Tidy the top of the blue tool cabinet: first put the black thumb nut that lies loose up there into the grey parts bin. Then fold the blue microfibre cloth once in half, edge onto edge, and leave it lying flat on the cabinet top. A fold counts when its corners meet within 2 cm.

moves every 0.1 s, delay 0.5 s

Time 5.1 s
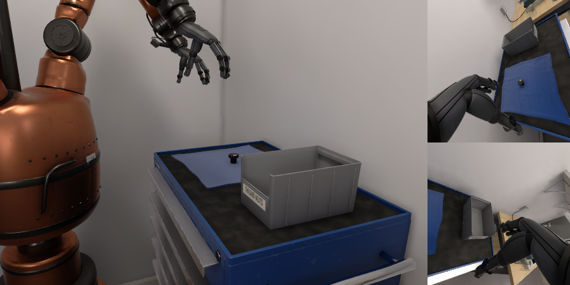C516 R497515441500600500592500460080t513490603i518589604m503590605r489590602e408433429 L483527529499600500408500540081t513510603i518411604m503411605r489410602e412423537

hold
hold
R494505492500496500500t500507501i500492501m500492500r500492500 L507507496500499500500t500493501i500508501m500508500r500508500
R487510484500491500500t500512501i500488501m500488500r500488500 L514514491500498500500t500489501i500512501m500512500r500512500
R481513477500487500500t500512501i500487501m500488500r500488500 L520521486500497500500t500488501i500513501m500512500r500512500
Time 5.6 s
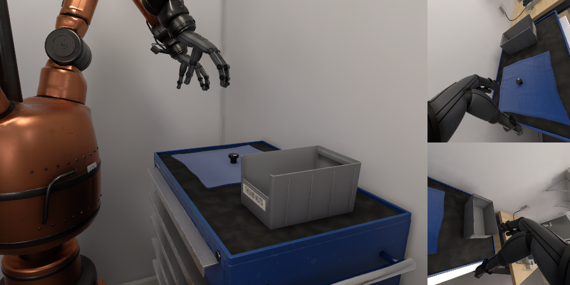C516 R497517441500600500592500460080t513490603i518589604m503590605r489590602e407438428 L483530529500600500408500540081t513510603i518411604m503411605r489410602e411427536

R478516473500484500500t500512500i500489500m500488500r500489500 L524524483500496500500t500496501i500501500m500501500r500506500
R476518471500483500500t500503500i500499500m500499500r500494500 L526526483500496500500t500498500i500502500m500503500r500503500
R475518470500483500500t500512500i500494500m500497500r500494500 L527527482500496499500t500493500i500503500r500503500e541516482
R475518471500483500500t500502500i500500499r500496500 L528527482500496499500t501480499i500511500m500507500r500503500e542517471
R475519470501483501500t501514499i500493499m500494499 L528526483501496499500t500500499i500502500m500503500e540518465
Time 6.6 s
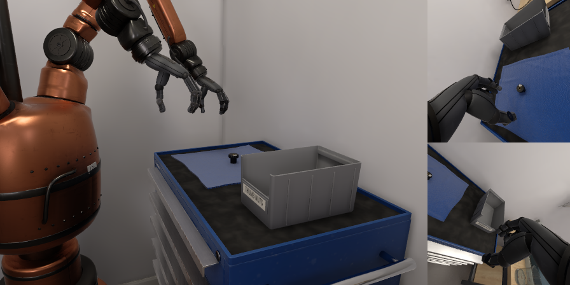C516 R479532419500600500600500505048t513511605i518571605m503573605r490570602e398434407 L503551516499600500405499530047t513487605i518430606m503426605r490425602e442439525

R487509484500491500500e484520466 L513513490
R492505491501495500500e490513481 L507507495500499499500
Re496506491 L503503499
hold
hold
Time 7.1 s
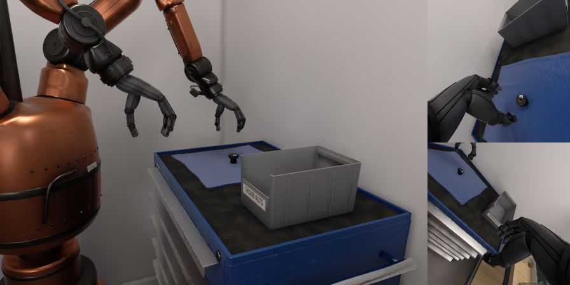C516 R468540405500600499595500532046t512510604i518569605m503569605r490570602e388444380 L516564508499600500403499524056t512495605i518427606m503426605r490426602e456451508

hold
L499514501
L499528501
L501531501e515528482
L501528501e513527482
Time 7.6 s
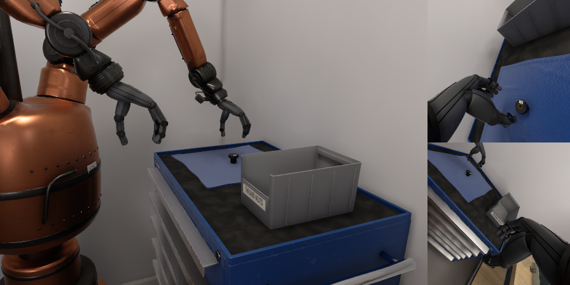C516 R466541403500600500593500536047t512510604i518569605m503569605r490570602e386448375 L518566506500600500403500523056t512495605i518427606m503426605r490426602e457454506

L500524500e510523488
L499520501e508519494
L499512501
hold
hold
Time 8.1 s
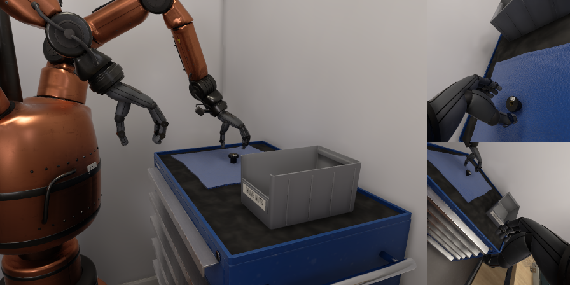C516 R466541403500600500593500536047t512510604i518569605m503569605r490570602e386448375 L518579506500600500403500523056t512495605i518427606m503426605r490426602e463465500

Lt500496500i500503500m500505500r500505500
hold
Lm500505500r500505500
Lt500496500i500503500m500505500r500505500
Li500503500m500505500r500505500
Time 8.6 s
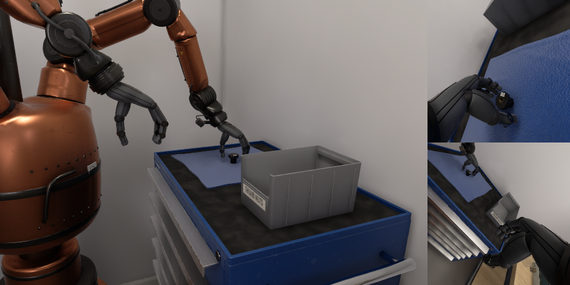C516 R466541403500600500593500536047t512510604i518569605m503569605r490570602e386447375 L518584507500600500403500523056t512495605i518427606m503426605r490426602e466470498

Lt500496500i500504500m500505500r500505500
Lt500496500i500505500m500505500r500505500
Lt500496500i500506500m500505500r500505500
Lt500496500i500506500m500505500r500505500
Lt500496500i500507500m500505500r500505500
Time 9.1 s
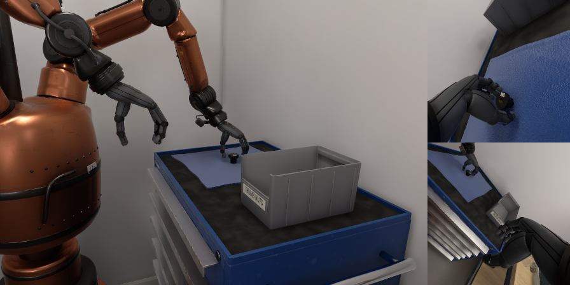C516 R466541403500600500593500536047t512510604i518569605m503569605r490570602e386448375 L518584507500600500403500523045t512490605i518431606m504434605r490433602e465470498

Lt500495500i500507500m500505500r500505500
Lt500499500i500507500m500501500r500505500
Lt500495499i500503499m500501499r500505500
Lt501488498i500506498m500503499
Lt502481495i500508497m500505498
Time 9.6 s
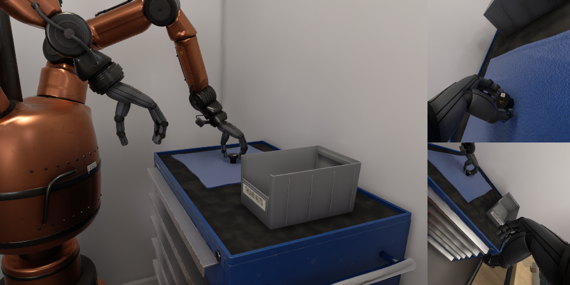C516 R466541403500600500593500536047t512510604i518569605m503569605r490570602e386447375 L518584507500600500403500523032t513485605i518440606m504441605r490441602e465470498

Lt501484497m500504499
Lt501484496i499510497m500506498r500502500
Lt501488498i499509498
hold
hold
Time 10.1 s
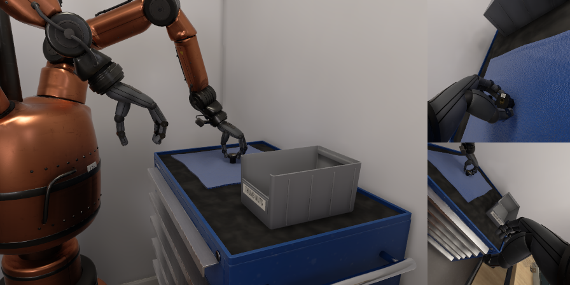C516 R466541403500600500593500536047t512510604i518569605m503569605r490570602e386447375 L518584507500600500403500523028t513483605i518442606m503442605r490447602e465470498

L500485500t501487497m500505499
L500471499
L502463492
L504461483e482468504
L506461475e481470503
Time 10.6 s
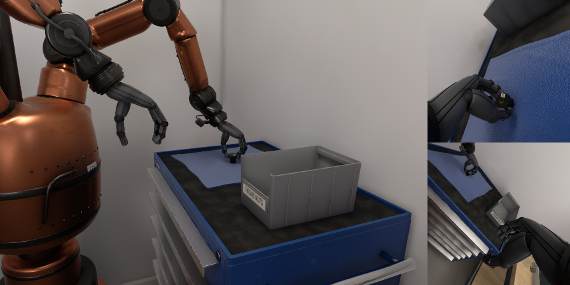C516 R466541403500600500593500536047t512510604i518569605m503569605r490570602e386447375 L518584507500600500403500523028t513483605i518442605m503443605r490449602e465470498

L508462470
L509463467
L509464465
L510468463
L511474460
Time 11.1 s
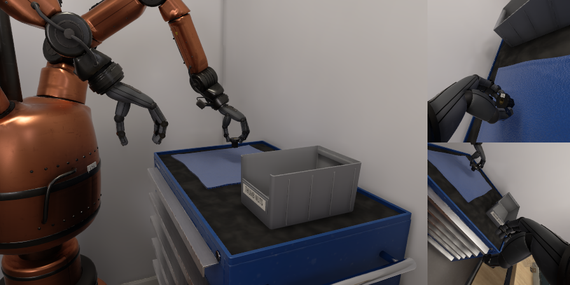C516 R466541403500600500593500536047t512510604i518569605m503569605r490570602e386448375 L520565500500600500403500523028t513483604i518442606m503443606r490449602e457454500

L512482456
L513489453
L513495452
L513498452e507516476
L513500452e508519474
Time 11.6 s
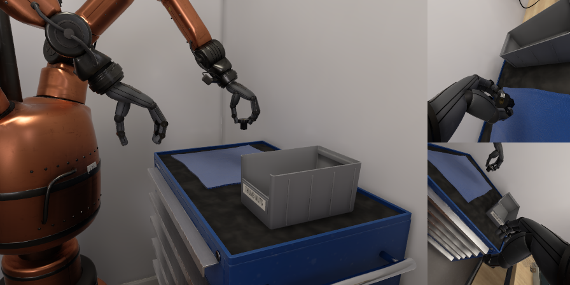C516 R466541403500600500593500536047t512510604i518569605m503569605r490570602e386448375 L526547480500600500403500523028t513483604i518442606m503443606r490449602e450446499

L513500451e508521476
L514499452e509524477
L513500453t500487497m501505498e508527476
L512505454
L511511456
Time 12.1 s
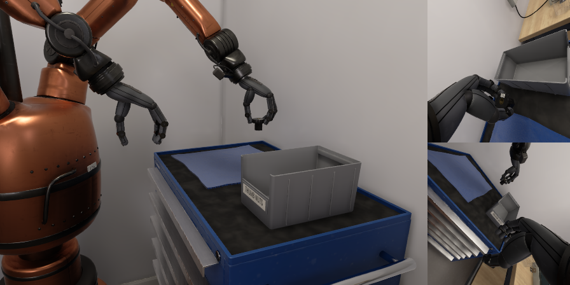C516 R466541403500600500593500536047t512510604i518569605m503569605r490570602e386448375 L533545453500600500403500523028t513483604i518442606m503443606r490449602e454453488

L509516469
L505517483
L502511493
hold
hold
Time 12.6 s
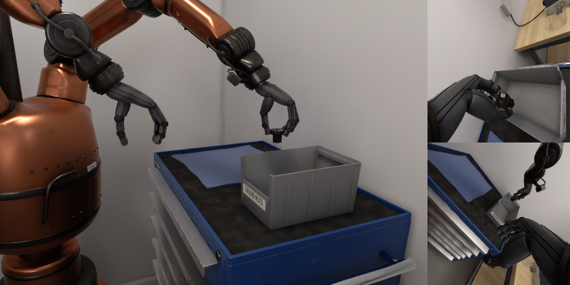C516 R466541403500600500593500536047t512510604i518569605m503569605r490570602e386448375 L540547427500600501403500523028t512483604i518442606m503443605r490449602e458470475

hold
hold
hold
L501512500
L501526499
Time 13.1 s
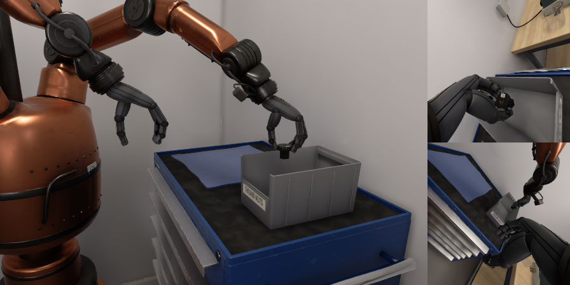C516 R466541403500600500593500536047t512510604i518569605m503569605r490570602e386448375 L542552423500600500403500523028t512483604i518442606m503443605r490449602e460477472

L501534499
L501535499
L500537500
L500537500
L500532500
L499526500
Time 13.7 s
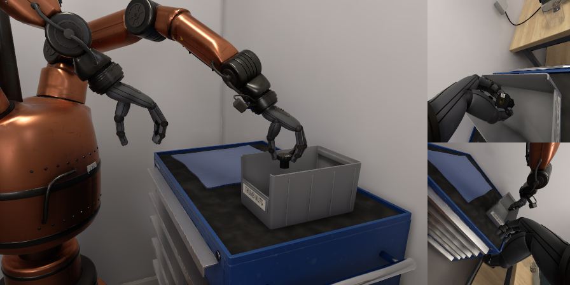C516 R466541403500600500593500536047t512510604i518569605m503569605r490570602e386448375 L542562422500600500403500523028t512483604i518442606m503443605r490449602e461484470

L499519500
L500514500t501490499i500506499m500504499
L500507500t500497500i500502500m500501500
L500502501t500501500i500499500m500499500r500499500
Lt500503500i500497500m500497500r500496500
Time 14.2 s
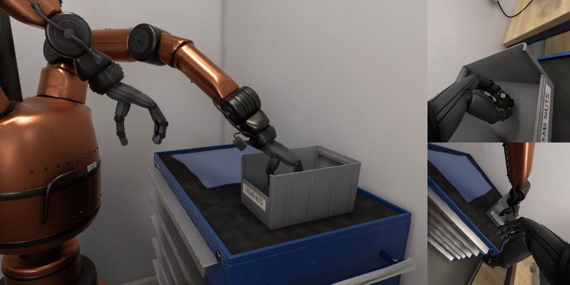C516 R466541403500600500593500536047t512510604i518569605m503569605r490570602e386448375 L542580422500600500403500523028t512483604i518442606m503443605r490449602e462499469

Lt500505500i500495500m500495500r500494500
Lt500507500i500490500m500490500r500487500
Lt500503500i500493500m500493500r500489500
Lr500490500
Lr500494500
